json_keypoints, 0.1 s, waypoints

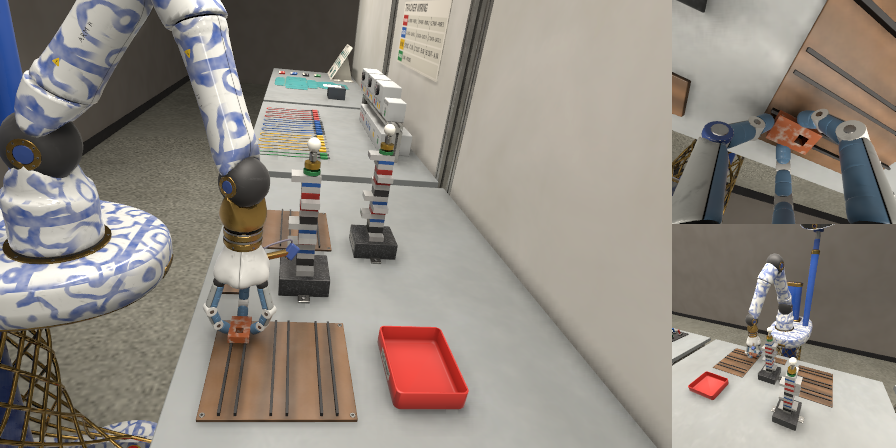R 378 -96 27, -1 -1 -100, 0 -100 1, 33, tips 0 -21 146, 23 12 147, -23 12 147. Base. Camera 441 -706 513, 12 89 -43, 99 -8 10
{"arm": {"points": [379.2, -95.1, 146.8, 378.0, -69.3, 26.7, 377.9, -122.2, 27.0], "thumb": [0.0, -21.2, 146.2], "index": [22.9, 12.1, 146.7], "middle": [-23.2, 12.3, 146.7]}, "base": [0.0, 0.0, 0.000]}

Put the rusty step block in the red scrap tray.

{"arm": {"points": [378.5, -95.8, 153.4, 377.8, -77.4, 33.4, 378.2, -114.0, 33.4], "thumb": [0.0, -15.9, 143.4], "index": [7.6, 5.0, 140.9], "middle": [-7.8, 5.2, 140.9]}, "base": [0.6, -0.1, 0.000]}
